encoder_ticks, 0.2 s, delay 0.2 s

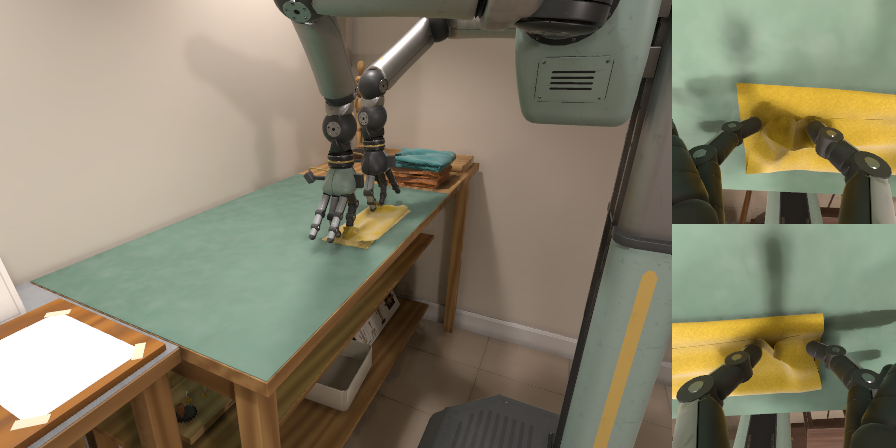R joints 96 22 -125 99 -58 5 -105, 477 -129 844, -9 0 -100, 0 -100 0, 42, tips 0 -31 145, 23 102 130, 0 29 147, -23 99 132. L joints 97 16 -126 100 -56 3 -98, 472 82 845, -4 0 -100, 0 -100 0, 42, tips 0 31 145, 23 -103 129, 0 -29 147, -23 -102 129. Torso joints 780. Base. Camera 42 884 1207, 46 -81 -36, -87 -49 -1
3141,2301,621,3174,1391,2108,853,42,0,-31,145,23,102,130,0,29,147,-23,99,132,3150,2227,614,3185,1415,2081,936,42,0,31,145,23,-103,129,0,-29,147,-23,-102,129,780,0,0,2048

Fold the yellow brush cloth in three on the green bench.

3143,2307,619,3176,1391,2109,849,42,0,-32,144,23,102,129,0,29,147,-23,103,128,3152,2233,612,3189,1416,2080,933,43,0,32,145,23,-102,129,0,-29,147,-23,-103,129,780,0,0,2048
